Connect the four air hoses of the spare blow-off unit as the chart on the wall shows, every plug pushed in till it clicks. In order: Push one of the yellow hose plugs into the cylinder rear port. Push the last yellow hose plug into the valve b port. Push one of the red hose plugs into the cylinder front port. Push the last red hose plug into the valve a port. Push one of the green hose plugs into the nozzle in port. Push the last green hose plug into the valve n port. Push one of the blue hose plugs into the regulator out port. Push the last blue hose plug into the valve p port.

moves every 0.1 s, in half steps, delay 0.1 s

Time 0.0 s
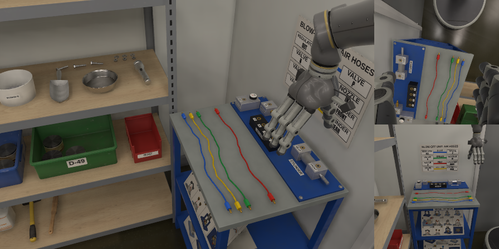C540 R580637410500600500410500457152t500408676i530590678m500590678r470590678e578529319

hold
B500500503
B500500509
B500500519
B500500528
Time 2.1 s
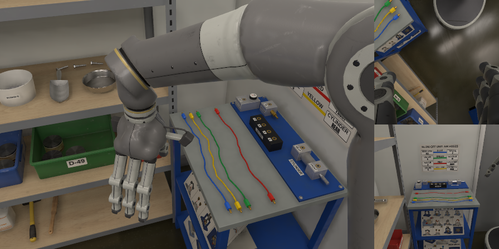C540 R480637368500600500470500405152t500408676i530590678m500590678r470590678e546529306

B500500553
B500500546
B500500538
R501500503 B500500530
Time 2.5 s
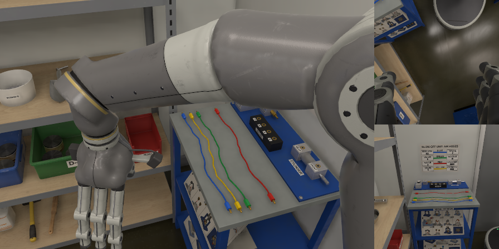C540 R466637351500600500485500401152t500408676i530590678m500590678r470590678e541529300

B500500520
B500500511
R501498503 B501500503
B505500497
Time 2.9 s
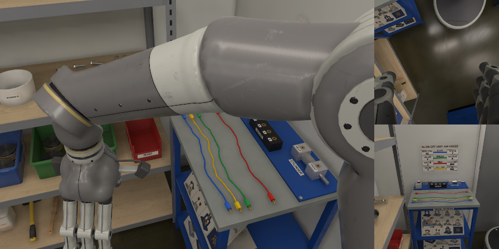C540 R462637345500600500491500400152t500408676i530590678m500590678r470590678e540529297

R500500500 B512500492
B519500488
B525500484
B531499481
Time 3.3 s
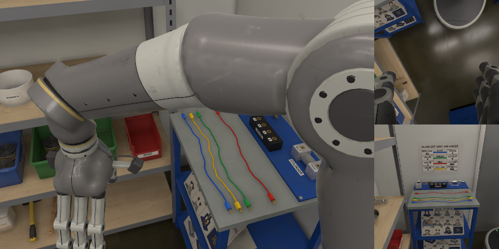C540 R458637349500600500488500401152t500408676i530590678m500590678r470590678e535529299

B537499477
B543499476
R497502501 B548499473
B553499469
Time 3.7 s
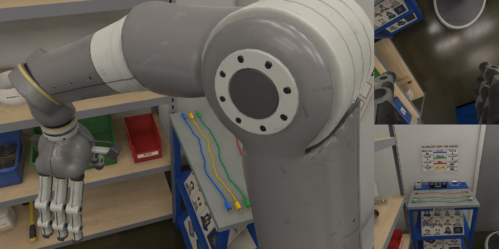C540 R445637361500600500480500402152t500408676i530590678m500590678r470590678e516529305

R501500503 B557498467
B560498464
B563498464
B566498462
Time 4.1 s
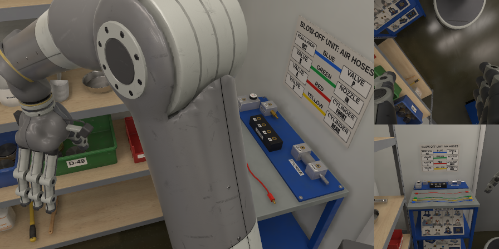C540 R431637377500600500471500404152t500408676i530590678m500590678r470590678e499529313

B568497460
B570497459
B571497460
B571497460
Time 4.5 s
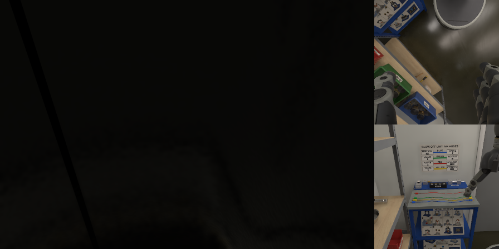C540 R414637400500600500459500409152t500408676i530590678m500590678r470590678e475529327

B570497460
B569497461
B567497462
B564498463
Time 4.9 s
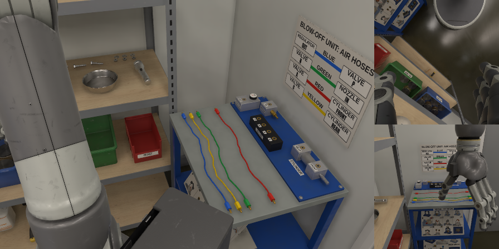C540 R401637425500600500447500415152t500408676i530590678m500590678r470590678e451529345

B562498465
B559498465
B555498468
B551498471
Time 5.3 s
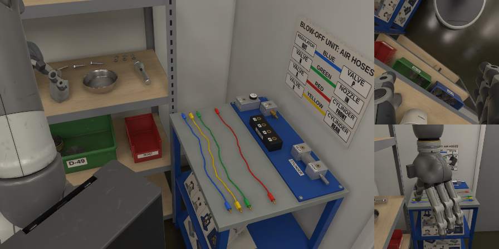C540 R391637448500600500438500421152t500408676i530590678m500590678r470590678e432529363

B545498475
B539499478
B534499482
B529499484
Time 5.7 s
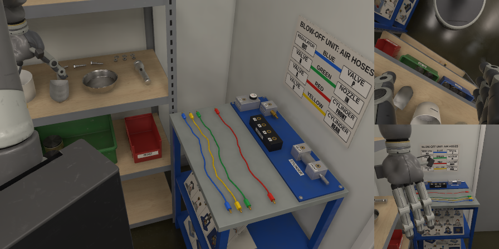C540 R386637466500600500432500427152t500408676i530590678m500590678r470590678e418529381

R498500499 B522499488
B515499492
B509499495
B504499496
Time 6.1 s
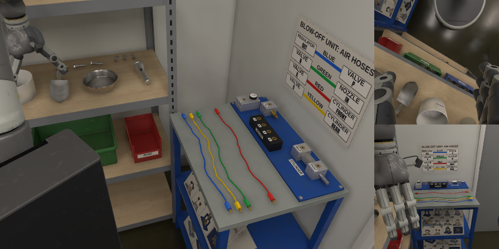C540 R384637473500600500430500429152t500408676i530590678m500590678r470590678e413529387

B501499494
B501499487
B502499480
B504499475
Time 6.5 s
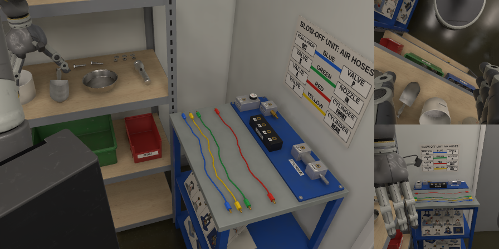C540 R388637474500600500428500431152t500408676i530590678m500590678r470590678e414529387

R502500501 B505499470
B506499466
B507499460
B508499455
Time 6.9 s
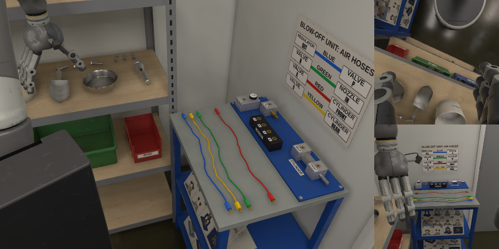C540 R398637479500600500421500438152t500408676i530590678m500590678r470590678e416529390

B509499449
R502500501 B510499445
B511499440
B511499437
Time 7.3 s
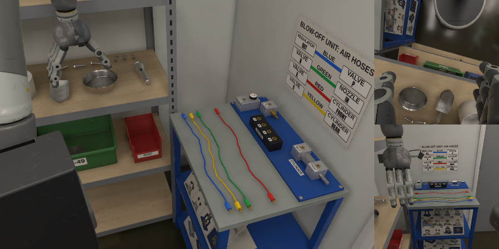C540 R422637487500600500411500454152t500408676i530590678m500590678r470590678e422529396

B511499432
B512499429
B513498425
B513498424
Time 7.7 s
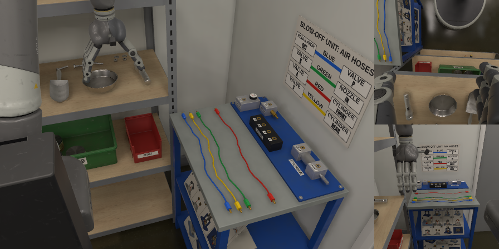C540 R450637489500600500403500475152t500408676i530590678m500590678r470590678e430529400

B513498422
R501500498 B514498421
B514498419
B513498420
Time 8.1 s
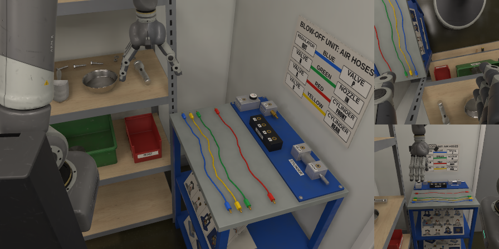C540 R482637484500600500400500500152t500408676i530590678m500590678r470590678e440529403

B513498419
B514498420
B514498421
B513498423
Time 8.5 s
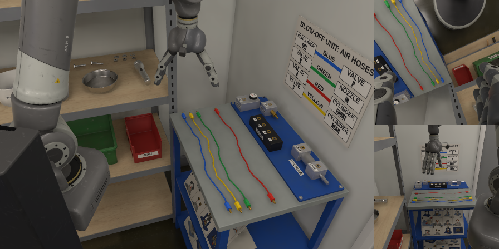C540 R511637471500600500403500526152t500408676i530590678m500590678r470590678e450529403

B512498424
B512498427
B511498430
B511498435
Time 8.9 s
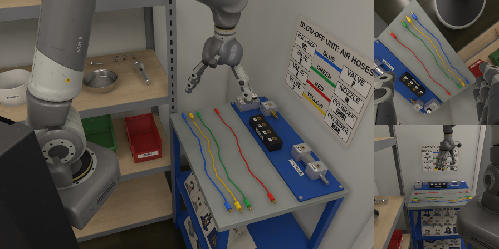C540 R532637455500600500411500545152t500408676i530590678m500590678r470590678e458529402

B510498437
B509498442
B509498447
B508498451
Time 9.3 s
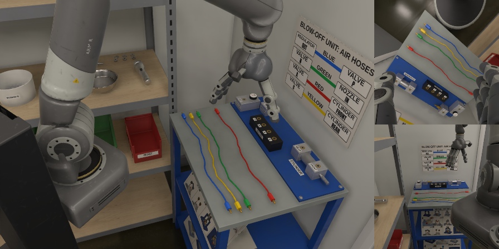C540 R550637435500600500423500563152t500408676i530590678m500590678r470590678e467529398

R499500502 B507498457
B506498462
B505498468
B503498473
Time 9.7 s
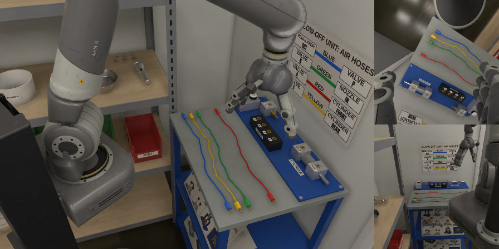C540 R558637422500600500431500572152t500408676i530590678m500590678r470590678e471529396

B502498478
R499498502 B502498483
B501498490
hold
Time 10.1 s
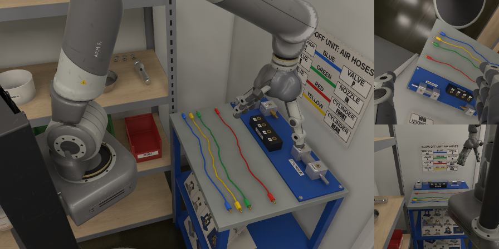C540 R560637417500600500434500575152t500408676i530590678m500590678r470590678e472529395

hold
hold
hold
hold
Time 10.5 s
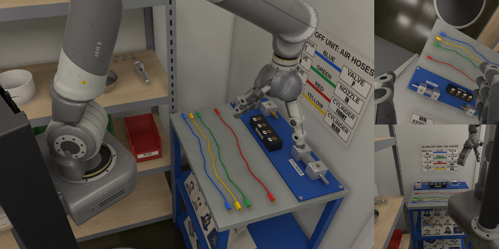C540 R560637417500600500434500575152t500408676i530590678m500590678r470590678e472529394

hold
hold
hold
Ri500501499r500501499 B500500500
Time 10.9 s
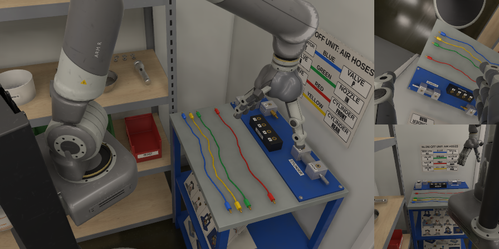C540 R560637417500600500434500575152t500408676i530590678m500590678r470590678e472529394

Ri500509496r500509496
Ri500517491r500517491
Ri500527485r500527485
Ri500521487r500521487
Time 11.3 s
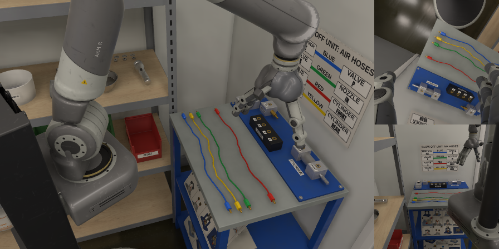C540 R560637417500600500434500575152t500408676i530602673m500590678r470602673e472529394

Ri500516489r500516489
Ri500509492r500509492
hold
hold
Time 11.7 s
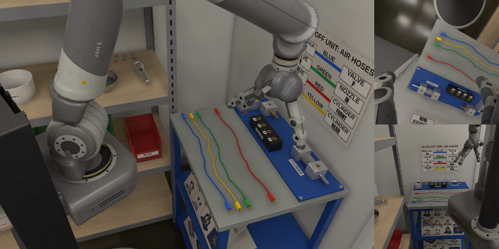C540 R560637417500600500434500575152t500407676i530623658m500590678r470623658e472529394

R496514498500510500500t500507500m500494500
R492532494502520501500t500512500m500488500
R487550490502530501500t500511500m500489500
R484566486503540499500t500509499m500490499
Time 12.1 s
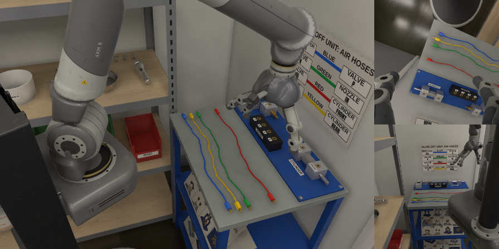C540 R559642416500600501443499582142t500416677i530624657m500581679r470624657e473530394

R480576486504548500500t500508499m500490499
R479582484504552500500t500507500m500489500
R478586486503552499500t500507500m500488500
R477588487503552499500t500507500m500487500
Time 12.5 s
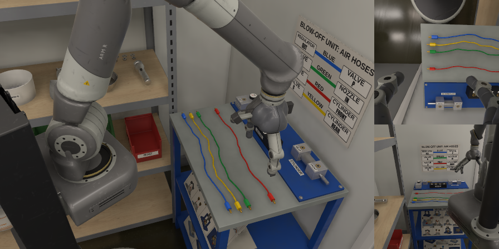C540 R555659413500600503478497597120t500425676i530624657m500568678r470624657e477531394

R476588489505554498500t500507500m500488500
R475590487505554498500t500508499m500488500
R479590488503552499500t500508499m500488499
R484586491503552499500t500509500m500488495
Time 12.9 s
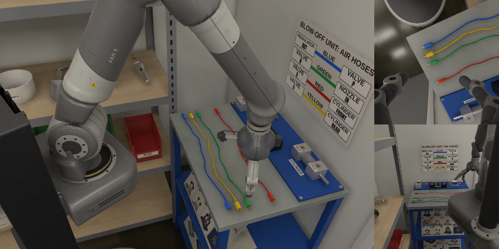C540 R549682410502600505525494597093t500435676i530624657m500551678r470624657e487536396

R486580492504548500500t500509500m500488489
R484574491503544497500t500510500m500487484
R486564492503536497500t500510500m500489487
R489554495503526499500t500510499m500489493
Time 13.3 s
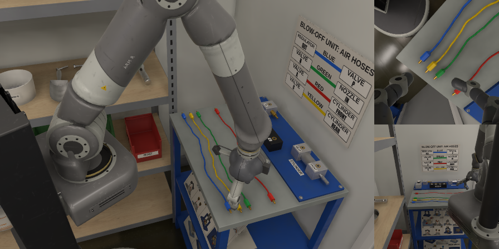C540 R546699408505600507556492583066t500445676i530624657m500534662r470624657e498543397

R495546496500514500500t500512492m500490498
R500540500t500512488m500494500
R501522503t500512484m500495500
Rt500511488
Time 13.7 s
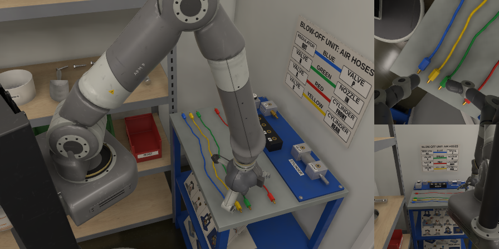C540 R546707408505600507561492579044t500459667i530624657m500526660r470624657e503547398

Rt500509493
Rt500507498
Rt500506500
Rt500505501
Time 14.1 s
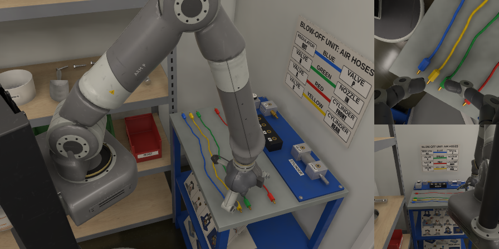C540 R546707408505600507561492579030t500470657i530624657m500523660r470624657e504548398

R500502500t500504500i500499501m500498499r500499501
R500516500497500501500t500502500i500501500m500501500r500501500
R499534502496500505500m500501500
R498536504t500501500m500501500
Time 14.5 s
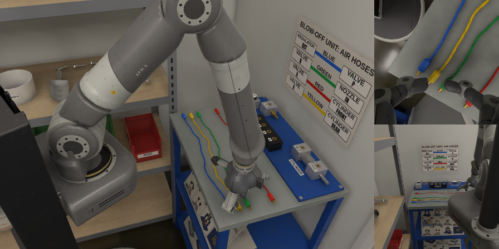C540 R546710408504600505561493579026t500473658i530625657m500523660r470625657e505549399

R499528502
R500518500
R500514500
hold
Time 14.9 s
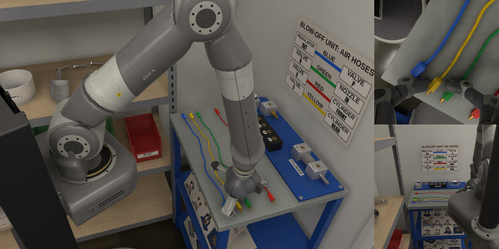C540 R546715408503600505561494579026t500474658i530625656m500523660r470625656e510554400

hold
Rt500500501
hold
Rt500502501m500497500
Rt500504501m500495500
